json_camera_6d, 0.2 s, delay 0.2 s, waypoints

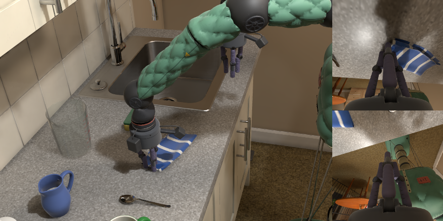R 200 -122 1313, 8 83 56, 4 -56 83, 26. L -42 154 1242, 11 80 59, -43 -50 75, 20. Camera 831, -8 -83 -56
{"right": {"position": [0.200, -0.122, 1.313], "rotation": [-0.996, 0.045, 0.078, 0.040, -0.560, 0.828], "gripper": 0.026}, "left": {"position": [-0.042, 0.154, 1.242], "rotation": [-0.897, 0.337, -0.286, -0.428, -0.500, 0.753], "gripper": 0.020}}

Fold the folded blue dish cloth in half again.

{"right": {"position": [0.199, -0.122, 1.313], "rotation": [-0.996, 0.037, 0.084, 0.049, -0.562, 0.826], "gripper": 0.026}, "left": {"position": [-0.044, 0.132, 1.239], "rotation": [-0.896, 0.338, -0.289, -0.430, -0.498, 0.753], "gripper": 0.008}}
